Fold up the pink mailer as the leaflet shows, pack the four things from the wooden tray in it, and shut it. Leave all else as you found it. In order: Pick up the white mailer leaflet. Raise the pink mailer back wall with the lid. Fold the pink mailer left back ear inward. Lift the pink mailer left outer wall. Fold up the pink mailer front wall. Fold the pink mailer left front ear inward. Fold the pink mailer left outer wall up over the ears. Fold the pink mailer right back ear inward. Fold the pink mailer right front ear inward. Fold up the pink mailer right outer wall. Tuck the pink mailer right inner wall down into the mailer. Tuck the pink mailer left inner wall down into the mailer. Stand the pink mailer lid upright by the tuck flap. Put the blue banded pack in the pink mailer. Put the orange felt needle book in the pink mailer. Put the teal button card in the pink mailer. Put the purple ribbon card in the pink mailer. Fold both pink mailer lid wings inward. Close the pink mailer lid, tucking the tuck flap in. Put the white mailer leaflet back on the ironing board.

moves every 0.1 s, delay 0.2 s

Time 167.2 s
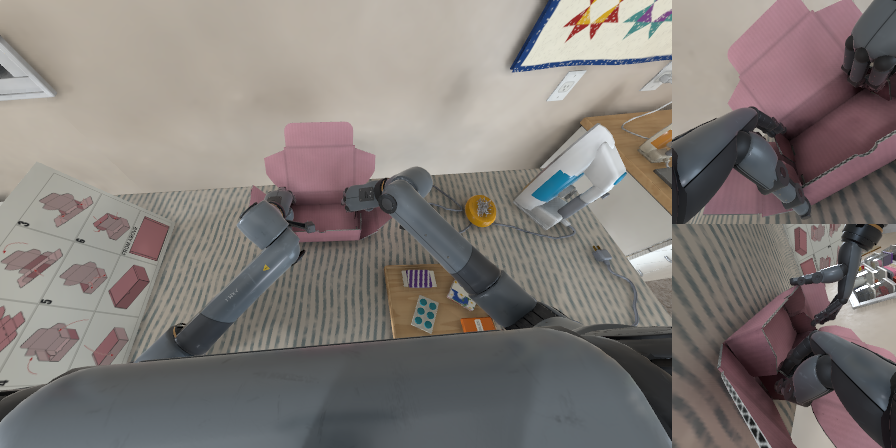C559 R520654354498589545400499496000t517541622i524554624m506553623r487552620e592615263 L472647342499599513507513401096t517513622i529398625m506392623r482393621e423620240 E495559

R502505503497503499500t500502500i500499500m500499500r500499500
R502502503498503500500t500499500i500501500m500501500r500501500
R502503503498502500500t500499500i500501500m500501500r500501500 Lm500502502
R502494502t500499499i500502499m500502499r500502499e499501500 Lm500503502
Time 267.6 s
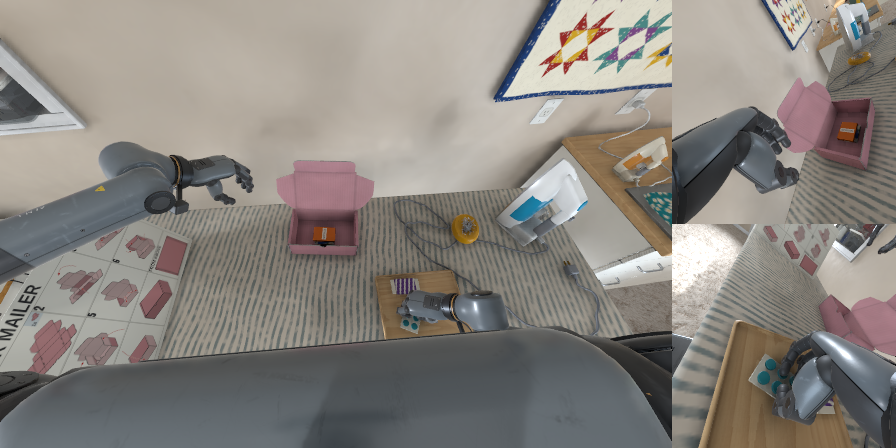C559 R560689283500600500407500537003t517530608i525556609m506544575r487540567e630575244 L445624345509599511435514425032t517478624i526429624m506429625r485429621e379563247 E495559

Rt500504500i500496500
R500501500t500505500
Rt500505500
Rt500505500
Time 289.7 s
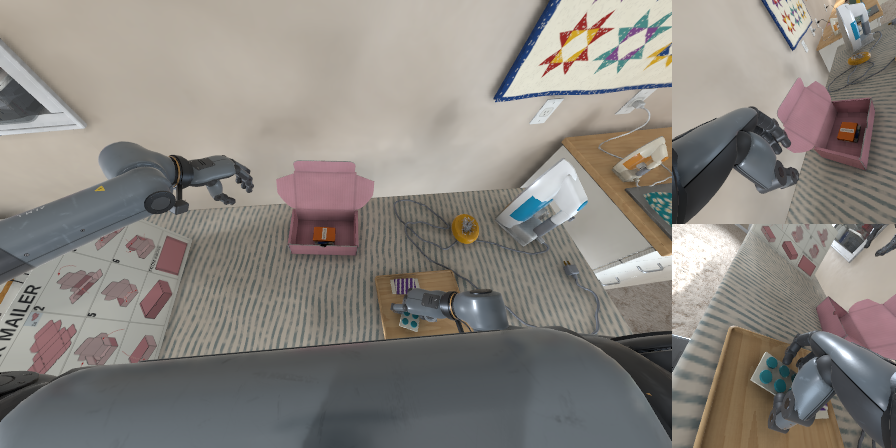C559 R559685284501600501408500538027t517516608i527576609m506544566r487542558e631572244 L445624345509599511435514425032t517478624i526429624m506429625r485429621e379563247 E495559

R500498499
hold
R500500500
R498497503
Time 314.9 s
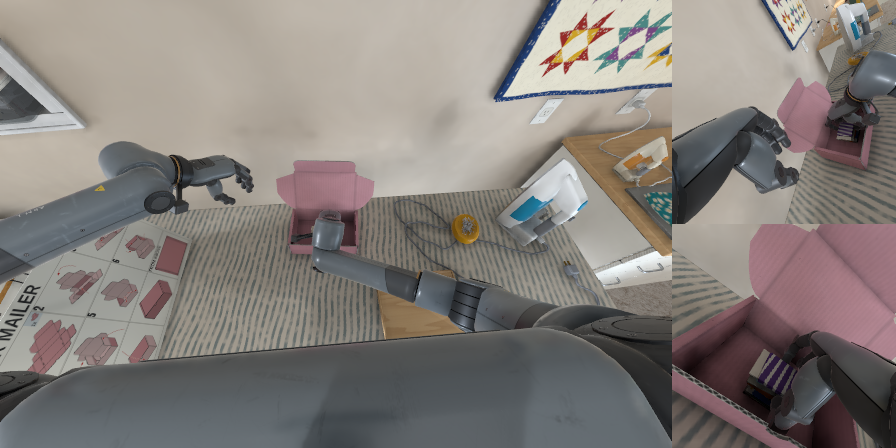C559 R497684348500600500503500600034t517512614i527581616m506544566r487541559e570617274 L445624345509599511435514425032t517478624i526429624m506429625r485429621e379563247 E495559

R500492500t500498502m500500505r500500504
R500483500t500498501
R500474500
R500463500e507496506
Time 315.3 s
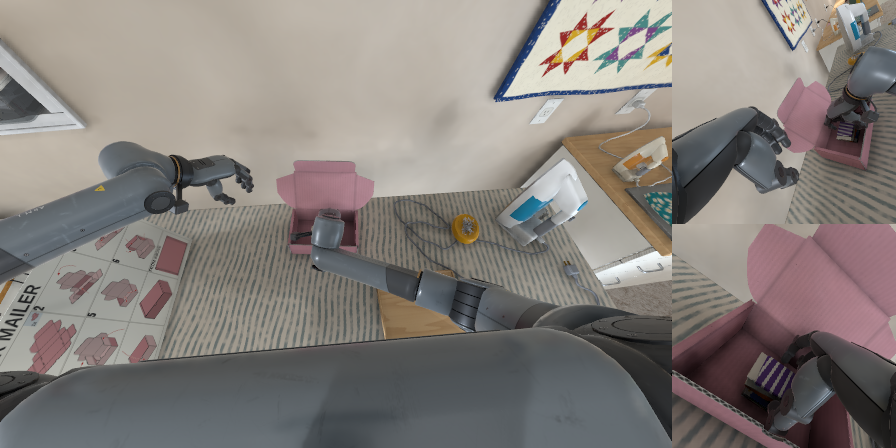C559 R497680348500600500503500600039t517508617i527584618m506544574r487540566e571617274 L445624344509599511435514425032t517478624i526429624m506429625r485429621e379563247 E495559

R501455499e509495507
R505452495500496500500e514495503
R511451491501493500500e520494500
R514451488501492499500e523493499
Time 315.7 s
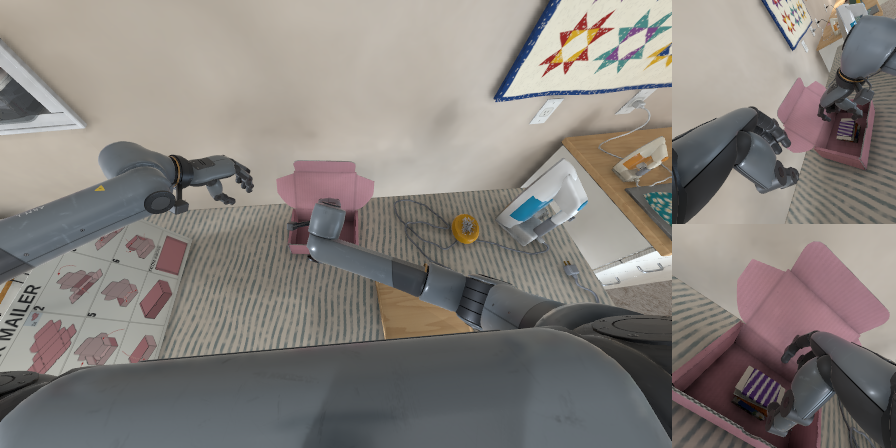C559 R497663348500600500502500600040t517507617i527585618m506544574r487541567e576615276 L445624345509599511435514425032t517478624i526429624m506429625r485429621e379563247 E495559

R517452488502491499500e524492499
R525460491503490500500e533490495
R536468494503488501500
R544474497504487501500
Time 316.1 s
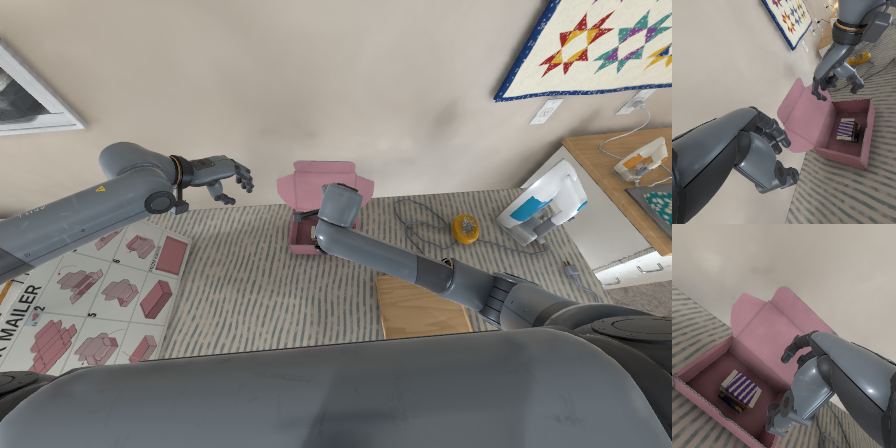C559 R504643343500600503489497599040t517507617i527585618m506544574r487541567e588612274 L445624345509599511435514425032t517478624i526429624m506429625r485429621e379563247 E495559

R549477498505487501500
R550478498505486501500
R545479497504487501500
R527486498503492501500
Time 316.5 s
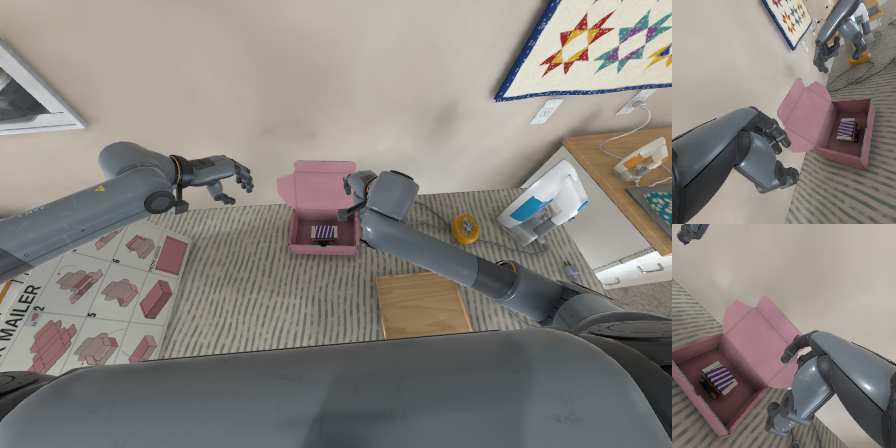C560 R523631342497599510470490595040t517507617i527585618m506544574r487541567e610601264 L445624344509599511435514425032t517478624i526429624m506429625r485429621e379563246 E495559

hold
R499500501
hold
hold
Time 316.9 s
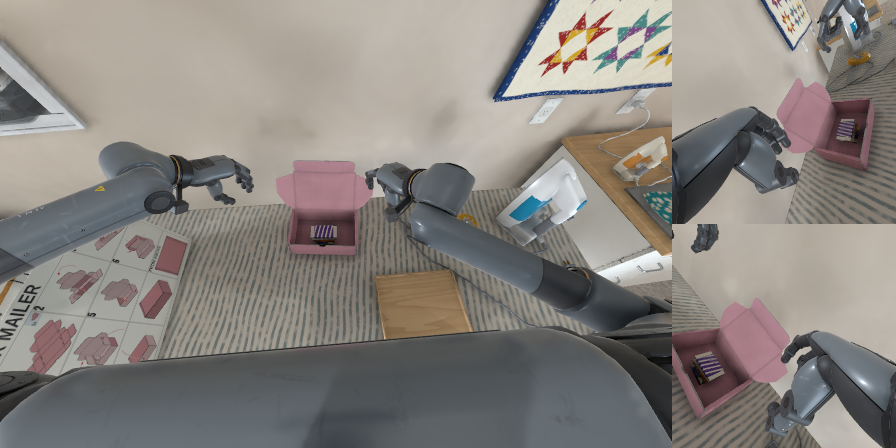C559 R533626341494599513461486591040t517507617i527585618m506544574r487541567e617595259 L445624345509599511435514425032t517478624i526429624m506429625r485429621e378563247 E495559

hold
R502500499
R502500500
hold
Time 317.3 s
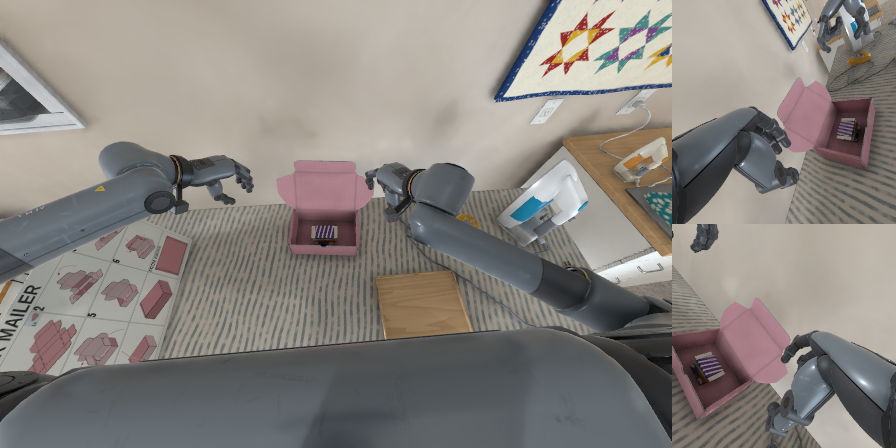C559 R533627341494599513461486591040t517507617i527585618m506544574r487541567e617595259 L445624344509599511435514425032t517478624i526429624m506429625r485429621e379563247 E495559

hold
hold
hold
R501502499 L500502500
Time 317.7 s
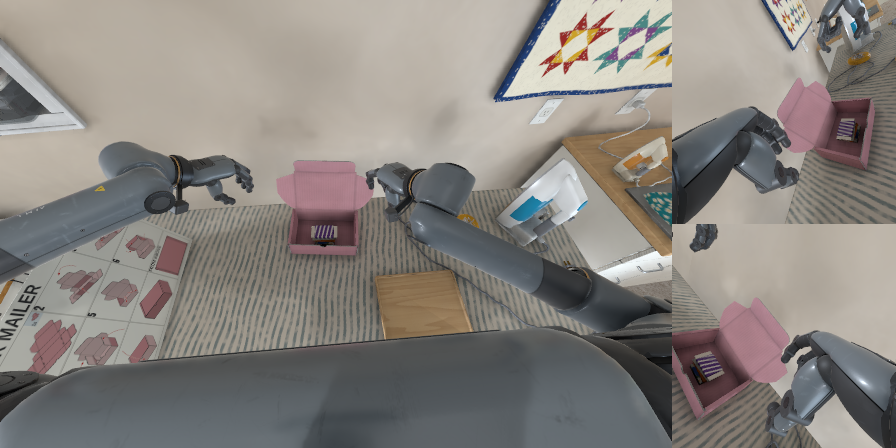C559 R533627341494599513461486591040t517507617i527585618m506544574r487541567e617595259 L445624344509599511435514425032t517478624i526429624m506429625r485429621e379563247 E495559

R500508499e502505502 L500508500e500508500
R500517500e502514503 L500517499e500517500
R500523501e500522501 L500523500e500523500
R500525501e499524499 L500526501e501525500
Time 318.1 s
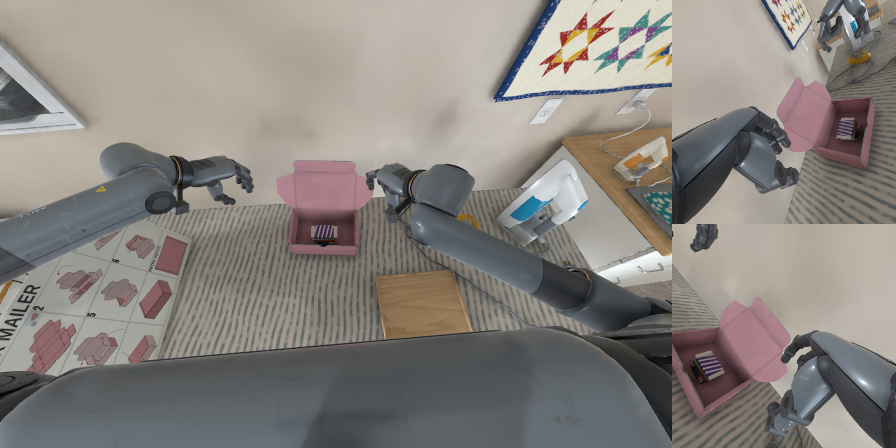C559 R533627341495599513461486591040t517507617i527585618m506544574r487541567e618595260 L445624345509599511435514425032t517478624i526429624m506429625r485429621e379565247 E495559

R500525500e499523499 L500525500e501524500
R500523499e499522500 L500523499e500522500
R500517499e500520502 L501517499e500519500
R500509500e501514503 L500509500e499512500
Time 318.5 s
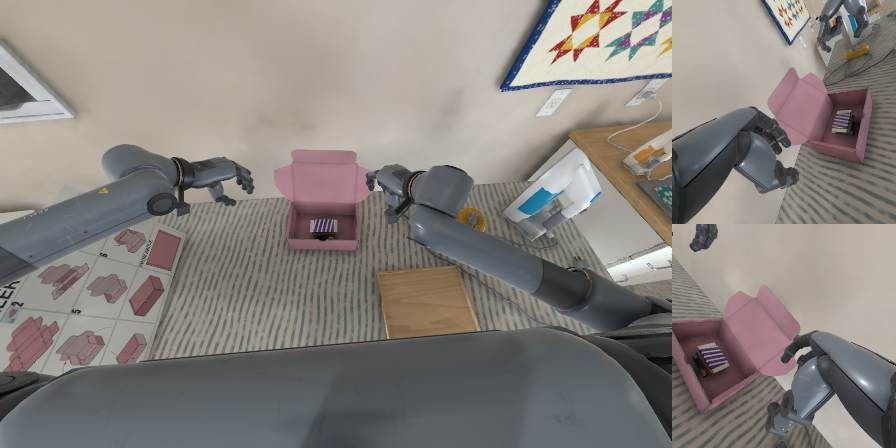C560 R533628341495599513461486591040t517507617i527585618m506544574r487541567e618596259 L445625344509599511435514425032t517478624i526429624m506429625r485429621e379565246 E495559

Re500505502
R500500500
hold
hold
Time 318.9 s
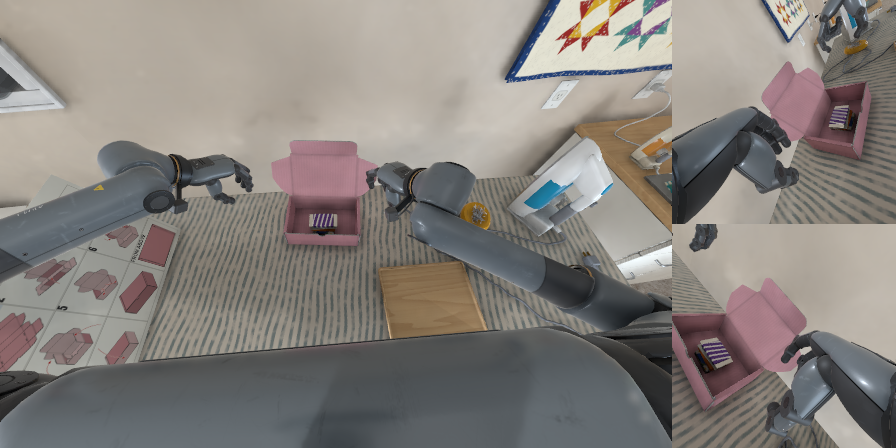C560 R533626341494599513461486591040t517507617i527585618m506544574r487541567e618594259 L445623345509599511435514425032t517478624i526429624m506429625r485429621e379563246 E495559

hold
Rt500499501i500502502m500500502
Rt500495504i501507505m500501514r500498506
Rt500488506i501514506m500516535r500503528
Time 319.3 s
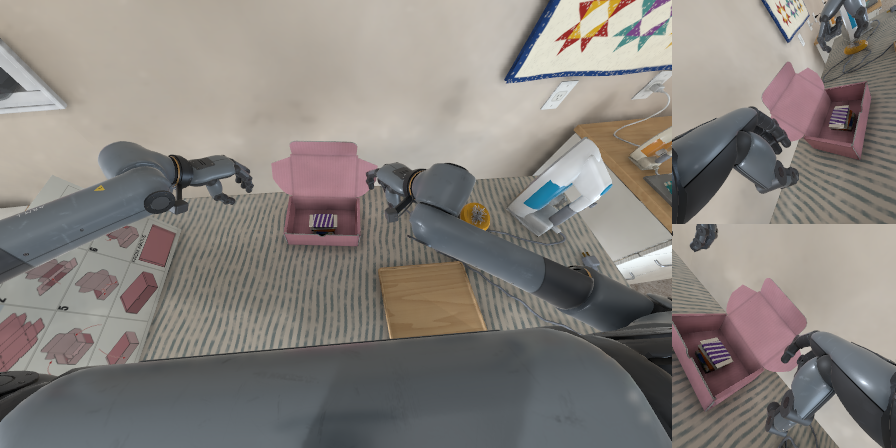C559 R533627341494599513461486591041t517507617i527585619m506544575r487541567e618594259 L445624345509599511435514425032t517478624i526429624m506429625r485429621e379563247 E495559

Rt500485504i501516503m500545545r498532551
Rt500487501i501512500m500553532r496560546
Rm500543513r495556523
Rt500496499m500523501
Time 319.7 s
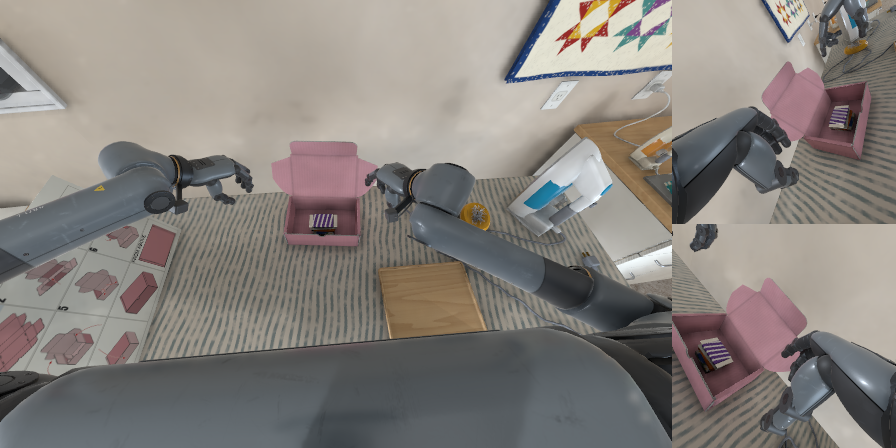C559 R533627341494599513461486591085t517491623i529604624m506583623r485569619e618594259 L445624345509599511435514425032t517478624i526429624m506429625r485429621e379563247 E495559

Ri500501500m500511500r499515498
hold
Rm500502500
Rr500502499
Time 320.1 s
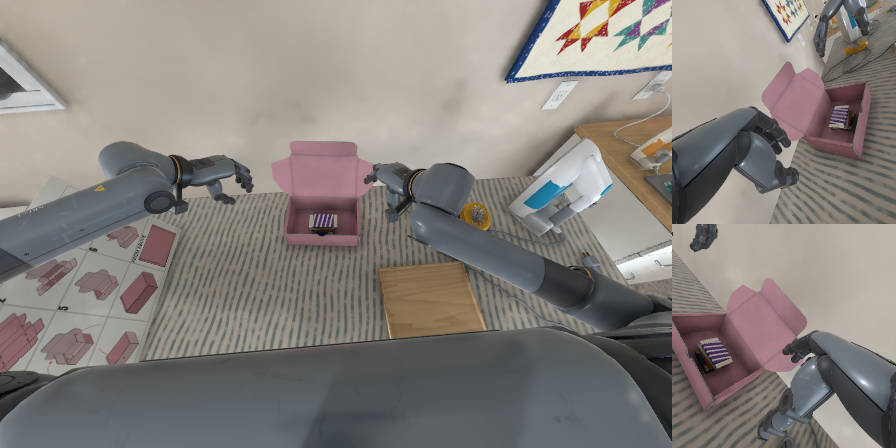C559 R533627341494599513461486591096t516488622i529607623m506607625r482605622e618594259 L445624345509599511435514425032t517478624i526429624m506429625r485429621e379563247 E495559

hold
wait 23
R500498508497502501500t500512502i500495502m500495500r501494500 L507498523491491498500t500501500i500499500m500498500r500499500
R501496517494504503500t500517502i499490502m500489500r501489500 L514495546482482496500
R502497523492504503500t500517501i499489501m500489500r501488500 L519494557479479495500m500499500
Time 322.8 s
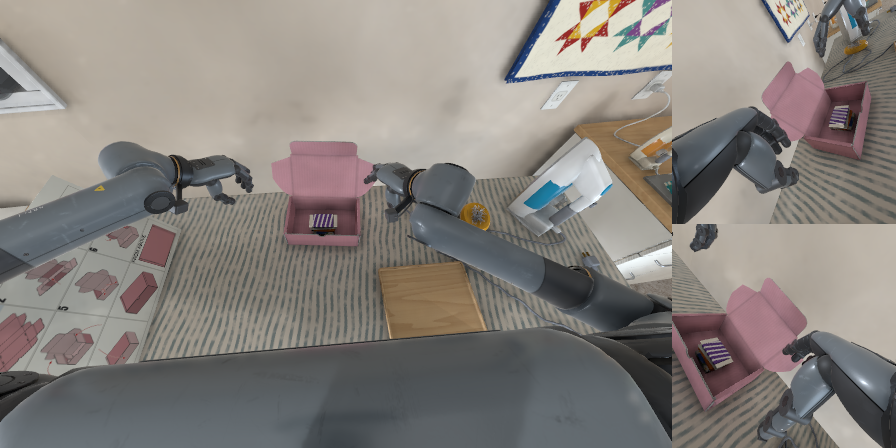C559 R533626343494599511462487592096t516490622i529605624m506606625r482605621e617594262 L445623349510599506439511421032t517478624i526429624m506429625r485429621e380567252 E495559

R502498524492504503500t500512500i499489500m500489500r501488500 L519495558479479496500
R502496521493504504500t500512500i499491499m500489500r501488500 L518494555479479496500
R502495518493505504500t500514500i499490500m500488500r501488500 L517495551480479496500
R501495517493505503500t500508500i499489500m500488500r501488500 L517507542485484497500
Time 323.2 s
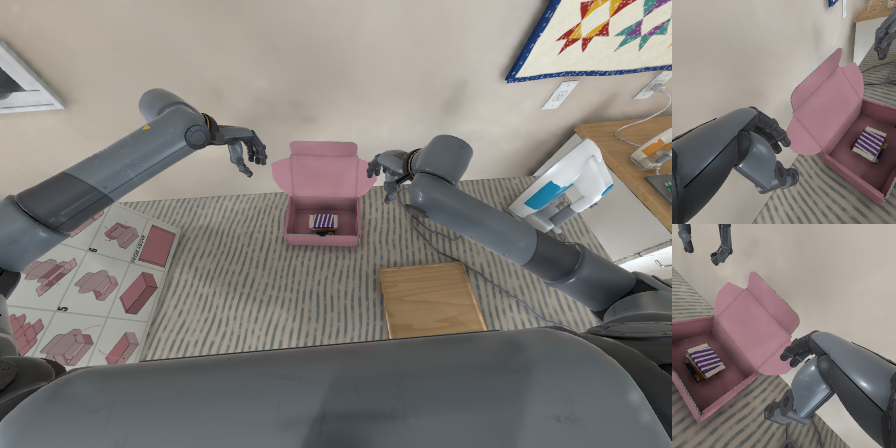C560 R534625351490599500469497595064t516510624i528590625m506591625r484589621e614594268 L453621371520596478467486407034t517478624i526428625m506428625r485428621e395575277 E495559

R501495518493504503500t500504500i499488500m500488500r501488500 L516520532490489498500
R501496520493504503500t500502500i499489500m500489500r500495500 L509518518495494499500
R501497520493505504500i500495500m500494500r500495500 L503507507
R500496519493505504500t500502500i500496500m500497500 L499501500
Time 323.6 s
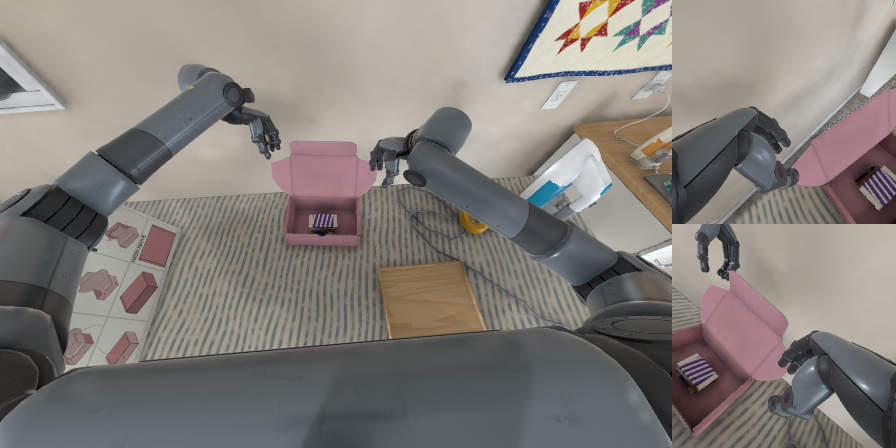C560 R534623359485598490475506597041t517518624i526576625m506575625r485575621e610593277 L460626385529589466482470406034t517478624i526428625m506428625r485428621e410576293 E495559

R501495518494504503500t501500500
R501495518494504503500t500504499i500496499m500498499
R502497519493505503500t500501500i500499500m500499500
R502497520493504503500t500501500i500501500
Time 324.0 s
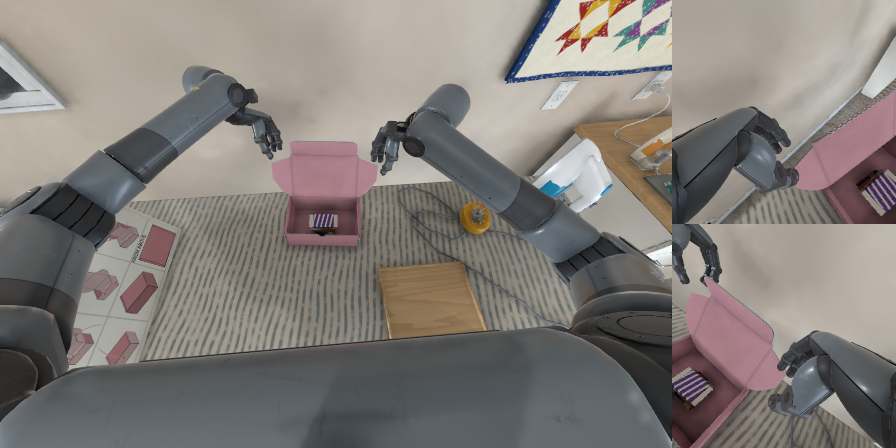C559 R535622368479596481481515597035t517520623i526571625m506572625r485572621e606592285 L460626385529590467483471406034t517478624i526428625m506428625r485428621e411576294 E495559

R502497520493504503500
R501498519493505503500
R500500517494504503500
R499504514496503502500
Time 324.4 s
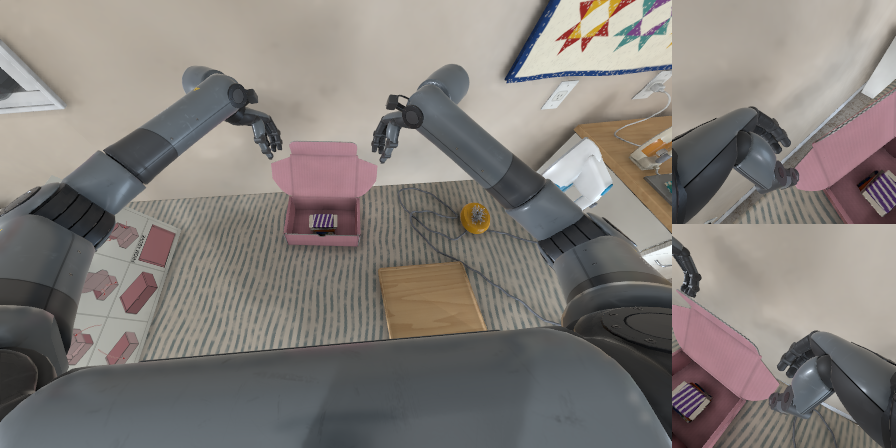C560 R535621376473592471487526596034t517521623i526572625m506572625r485572621e600590292 L460626385529590467483471406034t517478624i526428625m506428625r485428621e411576293 E495559

R498509511498502501500
R496514508
R496515505
R498509502
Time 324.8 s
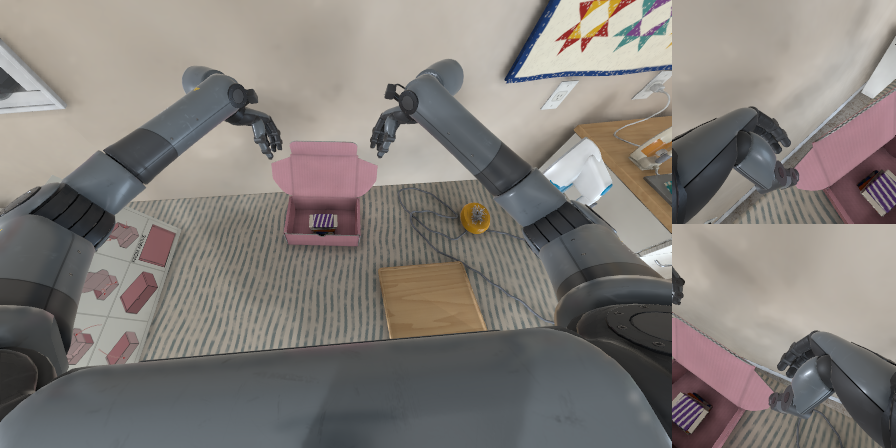C559 R534624382470590468489530595034t517521623i526572625m506572625r485572621e596589296 L460626385529590467483471406034t517478624i526428625m506428625r485428621e411576293 E495559

R499503500
R500500500
hold
hold
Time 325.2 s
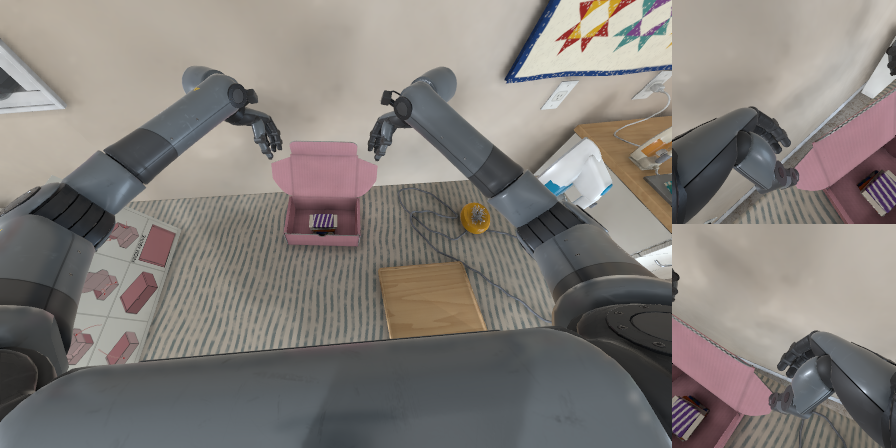C559 R533627382470590468489530595034t517521623i526572625m506572625r485572621e595590296 L460626385529590467483471406034t517478624i526428625m506428625r485428621e411576293 E495559

hold
R499500500 L500500501
hold
R499499500
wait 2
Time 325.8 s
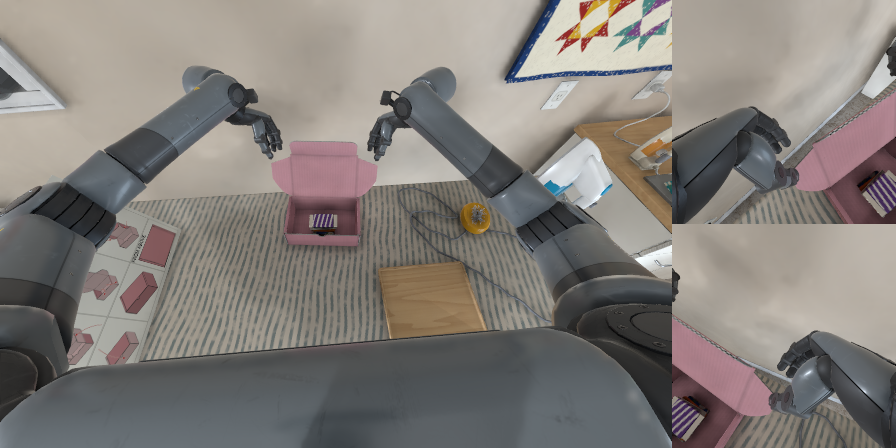C559 R533627382470590468489530595034t517521623i526572625m506572625r485572621e595590296 L460626385529590467483471406034t517478624i526428625m506428625r485428621e411576293 E495559

hold
R497506496t500504500i500495500m500494500r500495500 L504505497t500494500i500504500m500505500r500504500
R493512493 L508511493500499501500
R491515491t500504500i500495500m500494500r500495500 L509514490t500494500i500504500m500506500r500504500
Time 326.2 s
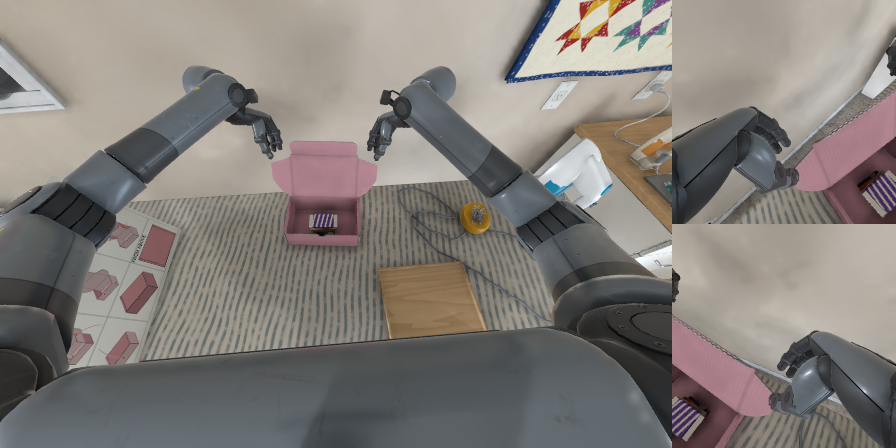C559 R532628382470590469489530595032t517522623i526571625m506570625r485571621e595591295 L461627385529590467483471406032t517477624i526429625m506429625r485429621e411576293 E495559

R491514492t500504500i500495500m500496500r500495500 L508514490t500495500i500504500m500505500r500504500
R491514492t500504500i500496500 L509513491i500504500r500504500
R491513492t500504500i500495500m500496500r500495500 L509513492t500498499i500501500m500501499r501507500
R495509495t500504500i500495500m500494500r500495500 L506508495500499500500t500494498i500503499m500503499r501507500
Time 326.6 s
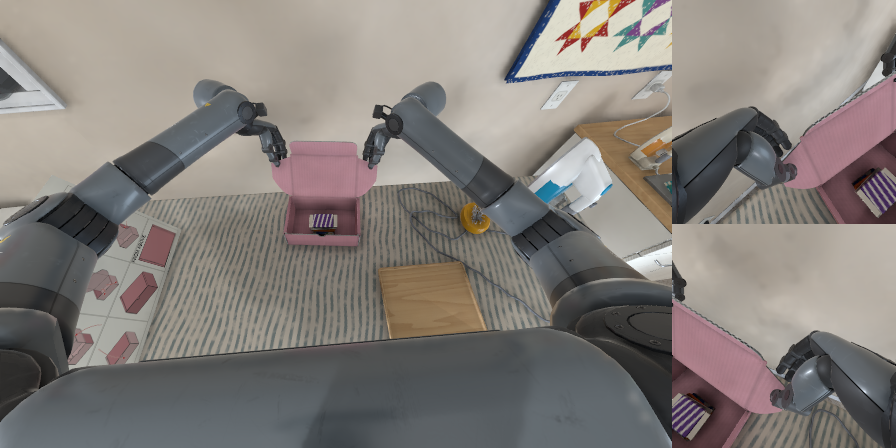C559 R528634378470590469489530595020t517527623i525564625m506564625r486565621e594594293 L464633381528590467484470406018t517470624i525435625m506436625r486434621e410580291 E495559

R499503498t500504500i500495500m500494500r500495500 Lt500496500i500504500m500505500r500503500
Rt500504500i499495500m500494499r500495500 Lt500498501r500505500
Rt500504500i499494500m500494499r500495500 Lt500499501i500503501m500504501r500505500
Rt500504500i499494500m500494500r500495500 Lt500496500i500504500m500505500
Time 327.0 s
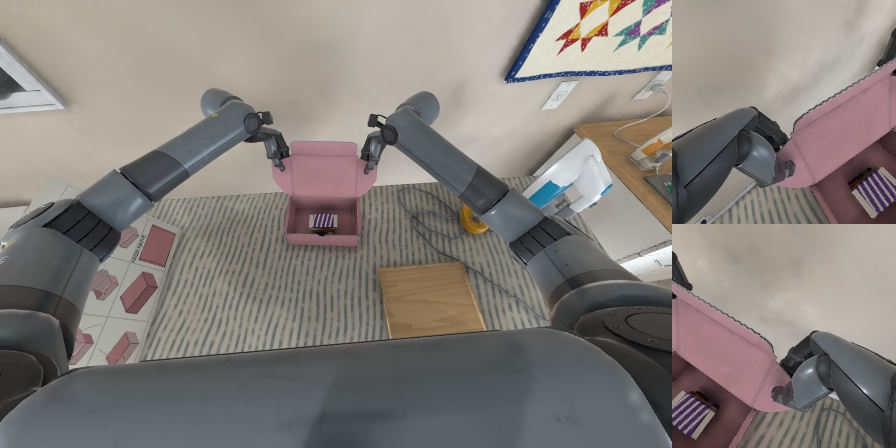C559 R527636377470590468489530595009t517532623i525559625m506557625r486559621e594595292 L466635380528590467485470406010t517466623i525438624m506440625r486441621e410581290 E495559

Rt500504500i499494499r500495500 Lt500495500i500505500m500506500r500505500
Rt500504500i500497499m500498500r500496500 Lt500495500i499506500m500506500r500504500
Rt500502499i500497499r500495500 Lt500497500i500505500
Rt500506498i500495498m500499499r500495500 Lt500499499i500502499m500501499r500503500
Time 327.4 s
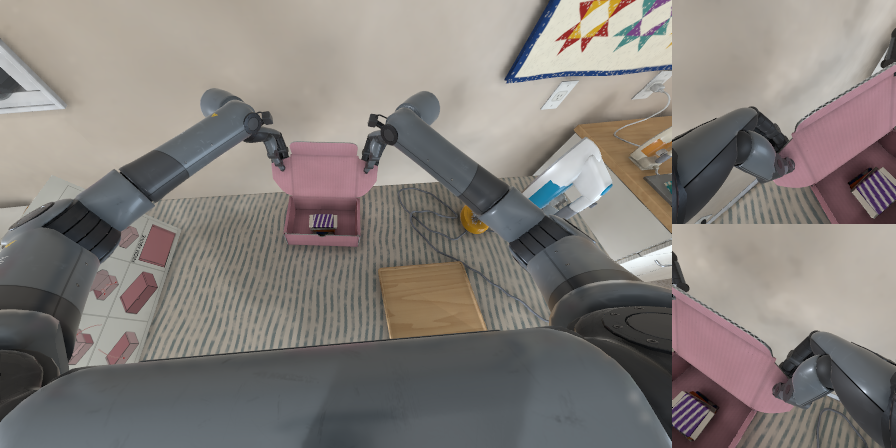C559 R527636377470590468489530595001t517535624i524554625m506551625r487553621e594595292 L466635380529590467485470406001t517462624i524443625m506446625r487447621e410581290 E495559

Rt501510496i499493497m500497498 Lt501494498i500503498m500502498r500504500
Rt501511496i499492497 Lt501489496i500505498m500503498
Lt501487496i499506498
Rt501510497m500497499 Lr500502499
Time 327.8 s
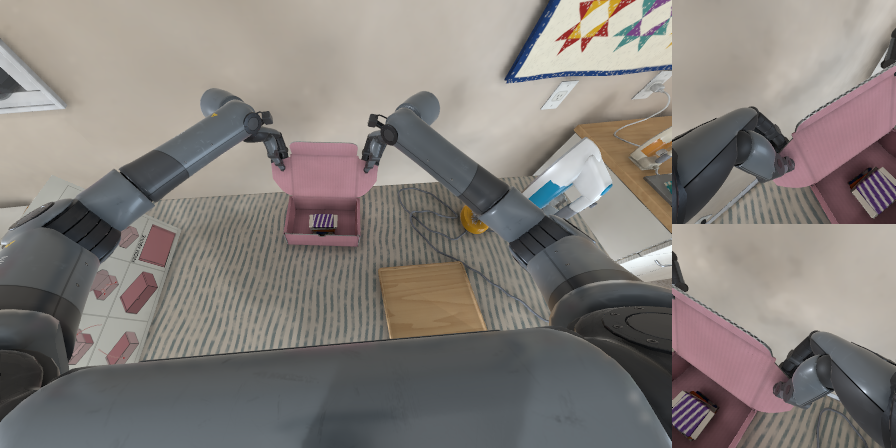C559 R527636377470590468489530595000t517537623i524553625m506551624r487548621e594595292 L466635380528590467485470406000t517462624i524444625m506447625r487450621e410581290 E495559

Lr500503499
hold
R500499500500501499500 L500500499499499501500e499496501
R499498497497508495500 L500498497497492505500
R498497494494516491500 L501497494494484509500
R497496492492519490500r500497499 L502496493493481511500
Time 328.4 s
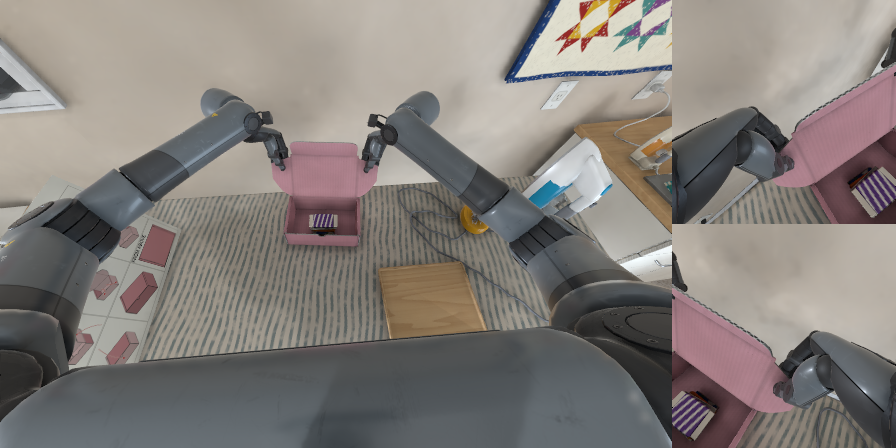C559 R527636377470590469492530595000t517537623i524553625m506550624r487548621e593595293 L466635380528590467487469406000t517461623i524444625m506447625r487451621e410580291 E495559

R497496492493519490500 L502496492494481511500
R496495491495521492500 L503496490496480509500
R495496488497522493500i500495498r500496498e493502503 L504496488498478507500
R494496486498522494500e493503502 L505496487499477505500
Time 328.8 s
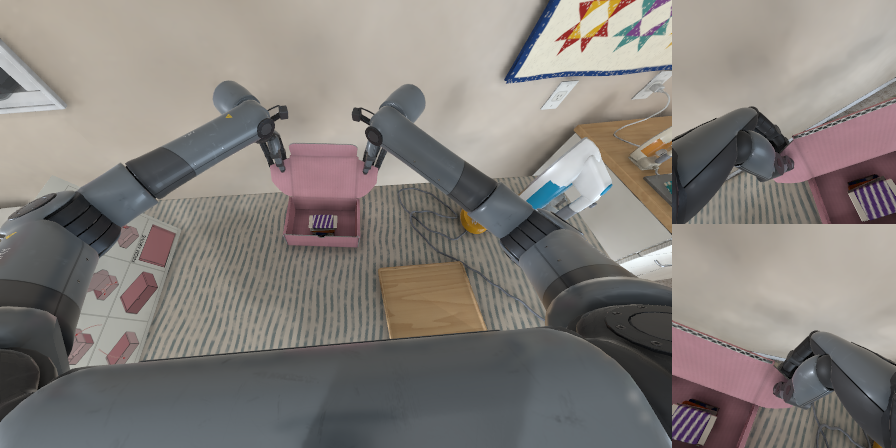C560 R527635374475591467524538589000t517536623i524551624m506551624r487549622e589595296 L466634376523591466519461410000t516461624i524446624m506447625r487449622e411579292 E495559

R494495485500523495500 L506496486500477504500
R494497484503523498500 L506497484503478502500
R493499483505522501500 L506498482505478499500e493507490
R493499482506522502500 L506499482507478497500
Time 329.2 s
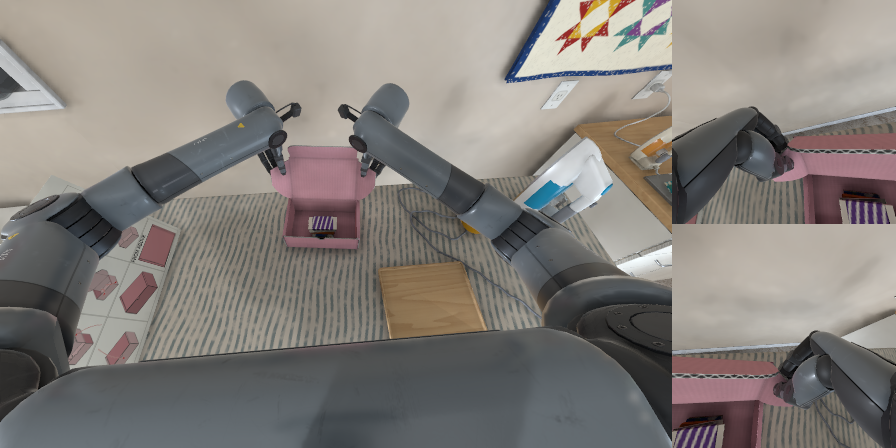C560 R526632369472593476556536575000t516536623i524552624m506550624r487548621e586597295 L467632371527593475552464422000t516461624i524445625m506447625r487451621e410581290 E495559

R492500482508522503500 L506500481508479496500
R493502481510520505500 L506502481509480494500
R493504481511518506500 L506504481510482493500
R493507481512517508500i499492498r500501500 L507506481511483491500
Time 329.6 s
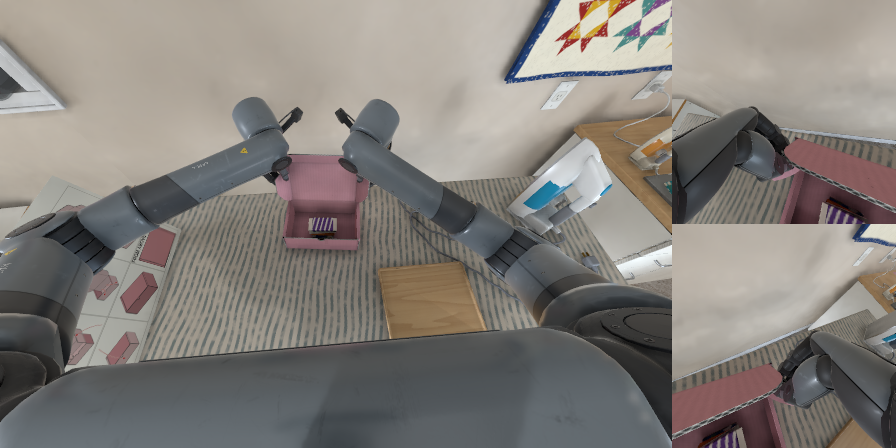C559 R524632362465594498577530556000t517536623i524553625m506550624r488546620e586604288 L469632365535594496574470439000t517461624i524444625m506447624r487452621e407586284 E495559

R493509482513517509500e503517474 L507508482512484490500
R492511482513516509500e503516473 L508510482513484489500
R491513483514514509500e502515472 L508511483514485490500
R492516484517509506500e507510471 L506514484516491492500e493514472
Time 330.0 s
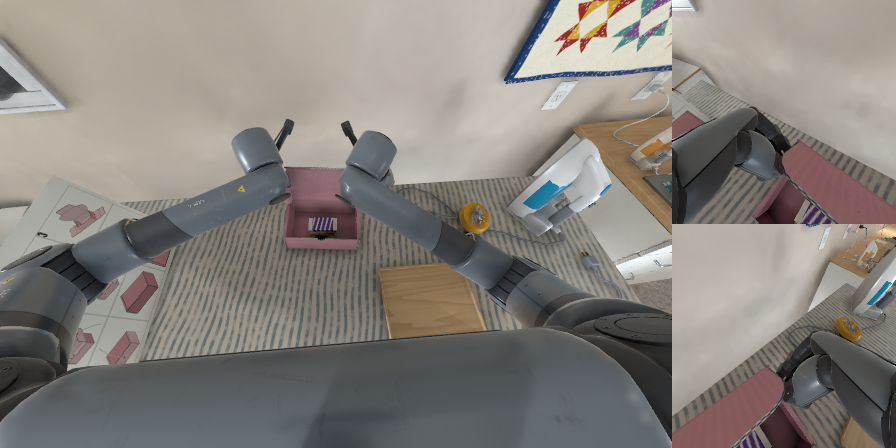C559 R522633356458587527587530540000t517535624i524553625m506551624r487547620e587611277 L470632359543587524584471455001t517462624i524444625m506446625r487452621e403593274 E495559

R494518485519502502500 L505517484518498495500e491512468
R495520485519499500500 L505518484520501497500e497519461
R495521485520498500500e510505469 L505518485520502497500e505526454
R495521485520498500500e502509462 L505519486520502498500e510527451
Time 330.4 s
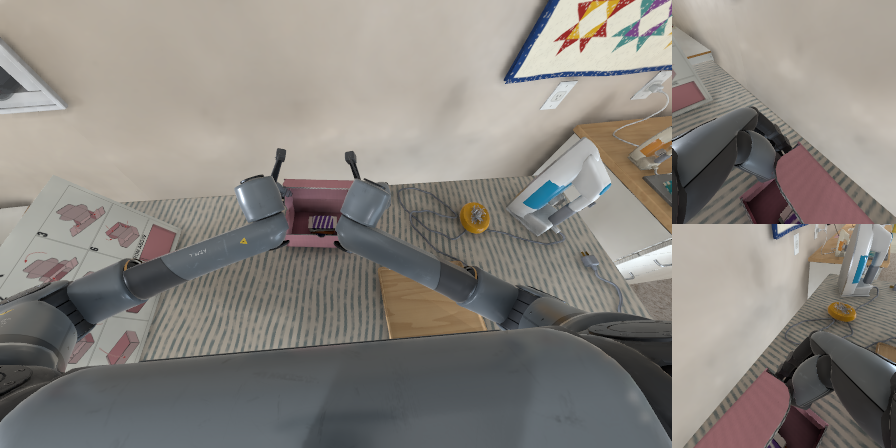C559 R521637349458573554590524537001t517535624i524552625m506552625r487548621e592614266 L470636352545573551587476458002t516463624i524444625m506445626r487451622e400600260 E495559

R495522486520498500500e496510461 L504519486521502498500t503487496m500507497e514524452
R495524488520498500500e494509462 L504520488521502498500e518521454
R496524490518497500500e490508464 L505520490519502498500e520518460
R496518494510497500500e491506476 L505515494511502498500e514511476
